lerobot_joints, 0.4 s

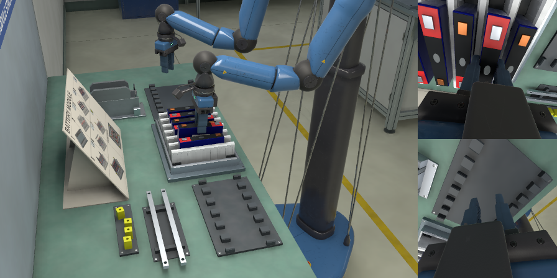R joints 48 5 106 0 -111 18, 334 -499 118, 0 0 -100, -92 -40 0, 28. L joints -34 17 87 -1 -100 -167, 476 -49 106, 7 -3 -100, 35 94 0, 26. Torso joints 832. Base. Camera 1218 1067 895, -48 -70 -53, -82 57 0
{"right_j1.pos": 48.1, "right_j2.pos": 5.2, "right_j3.pos": 105.5, "right_j4.pos": -0.1, "right_j5.pos": -110.7, "right_j6.pos": 18.4, "right_grip.pos": 30, "left_j1.pos": -34.3, "left_j2.pos": 17.1, "left_j3.pos": 87.3, "left_j4.pos": -1.2, "left_j5.pos": -100.1, "left_j6.pos": -166.5, "left_grip.pos": 28, "t1.pos": 831.7, "forward.pos": 0.0, "left.pos": 0.0, "turn_left.pos": 0.0}

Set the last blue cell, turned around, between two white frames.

{"right_j1.pos": 48.2, "right_j2.pos": 5.1, "right_j3.pos": 105.7, "right_j4.pos": -0.1, "right_j5.pos": -110.7, "right_j6.pos": 18.3, "right_grip.pos": 30, "left_j1.pos": -33.6, "left_j2.pos": 20.4, "left_j3.pos": 78.8, "left_j4.pos": 0.1, "left_j5.pos": -99.0, "left_j6.pos": -166.9, "left_grip.pos": 16, "t1.pos": 831.9, "forward.pos": 0.0, "left.pos": 0.0, "turn_left.pos": 0.0}
